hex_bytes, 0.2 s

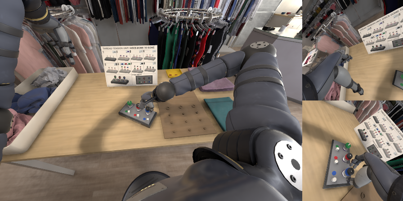R -19 457 358, 1 100 0, -62 1 79, 34, tips 15 22 124, 24 71 125, 7 71 125, -10 40 66, -21 39 60. L -305 168 391, 0 100 0, 47 0 -88, 96, tips 15 12 123, 21 -106 124, 4 -106 125, -13 -107 122, -28 -104 102. Base. Camera 546, 0 74 67, 100 0 0

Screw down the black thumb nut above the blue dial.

80D8017F981181442AA63800800800800800800800800800800800800800800800800800800800800800000800800800800800800800800800800800800800800800800800800
